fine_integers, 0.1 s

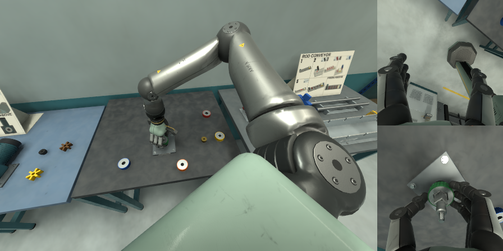R 489 -153 50, 0 1 -100, -49 87 1, 49, tips 0 -32 145, 23 26 146, 0 35 147, -23 27 146. L 344 443 354, 0 0 -100, 0 -100 0, 126, tips 0 76 145, 23 -74 147, 0 -74 147, -23 -74 147. Base. Head -36 50. Camera 116 -44 602, 52 -38 -77, -59 -81 0
48926,-15273,5030,7938,-30367,-137,4924,0,-3244,14478,2303,2650,14574,0,3450,14725,-2303,2657,14600,34364,44342,35351,31399,0,-29,12610,0,7573,14486,2303,-7409,14653,0,-7409,14653,-2303,-7409,14653,0,0,0,-6299,8727

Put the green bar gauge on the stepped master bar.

48941,-15279,4955,8088,-30343,-78,5040,0,-3320,14478,2303,2694,14620,0,3480,14773,-2303,2700,14645,34371,44361,35353,31410,1,-23,12610,0,7573,14486,2303,-7409,14653,0,-7409,14653,-2303,-7410,14653,0,13,3,-6295,8727
